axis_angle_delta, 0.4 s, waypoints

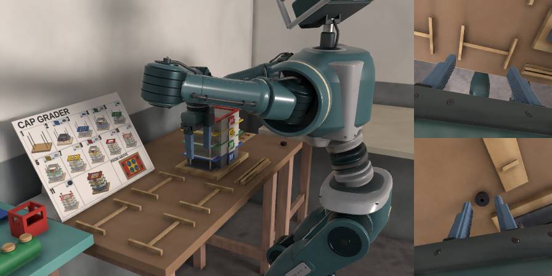R 508 -252 43, 0 0 -100, -97 26 0, 36. L 326 183 162, 0 0 -100, -1 -100 0, 84. Base. Camera -259 1159 584, 47 -82 -32, -87 -49 0

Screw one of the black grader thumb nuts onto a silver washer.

right position: 0.3 0.1 -2.8; rotation: 0.17 -0.41 -0.90 0.1
left position: 0.0 0.0 0.0
